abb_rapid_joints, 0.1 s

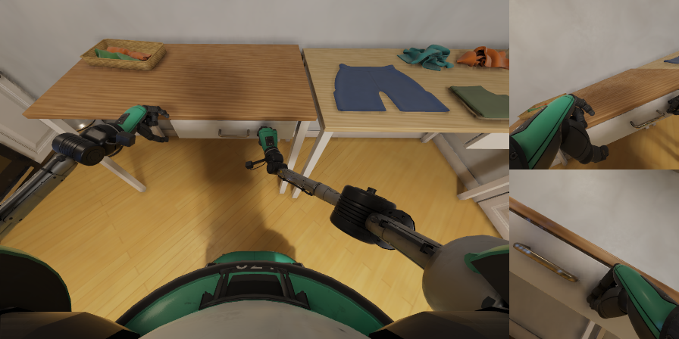R joints 44 5 -68 36 -98 -38 155, 667 -20 719, 76 23 -61, 62 5 79, 0, tips 8 41 124, 18 43 123, 6 43 69, -10 41 61, -21 40 55. L joints -8 57 2 118 44 -26 31, 519 284 907, 44 -34 -83, -88 -1 -47, 42, tips 15 -8 124, 15 -86 126, 6 -44 74, -10 -40 66, -22 -40 59. Torso joints 257. Base. Head 0 52. Camera 121 0 1295, 53 0 -85, 0 -100 0
T_ROB_R: MoveAbsJ [43.8,4.9,-68.0,36.3,-97.9,-38.0,154.8], vmax, fine, tool0;
T_ROB_R: g_MoveTo 0.0;
T_ROB_R: Set_thumb [8.3,40.7,123.6];
T_ROB_R: Set_index [18.1,42.7,122.7];
T_ROB_R: Set_middle [6.4,43.4,68.9];
T_ROB_R: Set_ring [-9.8,41.3,61.0];
T_ROB_R: Set_little [-21.3,39.8,55.2];
T_ROB_L: MoveAbsJ [-8.3,56.7,2.3,118.1,44.5,-26.0,30.7], vmax, fine, tool0;
T_ROB_L: g_MoveTo 41.6;
T_ROB_L: Set_thumb [15.0,-8.3,124.4];
T_ROB_L: Set_index [15.1,-85.9,125.5];
T_ROB_L: Set_middle [6.5,-44.0,74.1];
T_ROB_L: Set_ring [-10.1,-40.0,65.9];
T_ROB_L: Set_little [-21.8,-39.6,59.1];
Set_torso [256.5];
Set_base [0.0,0.0,0.0];
Set_head [-0.1,51.9];

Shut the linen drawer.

T_ROB_R: MoveAbsJ [45.0,4.5,-69.3,34.2,-99.1,-37.1,157.9], vmax, fine, tool0;
T_ROB_R: Set_thumb [15.8,48.0,122.4];
T_ROB_R: Set_index [18.3,39.9,121.8];
T_ROB_R: Set_middle [6.4,43.5,69.0];
T_ROB_R: Set_ring [-9.8,41.5,61.7];
T_ROB_R: Set_little [-21.0,39.8,55.1];
T_ROB_L: MoveAbsJ [-8.2,56.7,2.1,118.1,44.5,-26.0,30.7], vmax, fine, tool0;
T_ROB_L: g_MoveTo 41.7;
T_ROB_L: Set_thumb [15.1,-8.2,124.4];
T_ROB_L: Set_index [15.2,-86.1,125.4];
T_ROB_L: Set_middle [6.5,-44.4,73.7];
T_ROB_L: Set_ring [-10.2,-40.3,65.3];
T_ROB_L: Set_little [-21.3,-39.6,58.7];
Set_base [0.0,-0.1,0.0];
Set_head [0.0,51.9];
